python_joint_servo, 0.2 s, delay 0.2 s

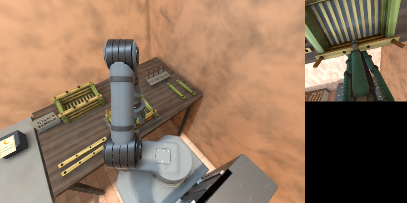R joints -47 84 41 133 -3 7 -68, 384 -49 83, 0 0 -100, 50 -87 0, 47. Torso joints 854. Base. Camera -1 125 859, 48 -35 -80, -59 -80 0
arm.servo_j([-0.827, 1.473, 0.710, 2.329, -0.044, 0.114, -1.183])
arm.gripper.move(0.047)
torso.move(0.854)
base.move(0.000, 0.000, 0.000)

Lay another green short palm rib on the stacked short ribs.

arm.servo_j([-0.821, 1.467, 0.674, 2.340, -0.051, 0.143, -1.192])
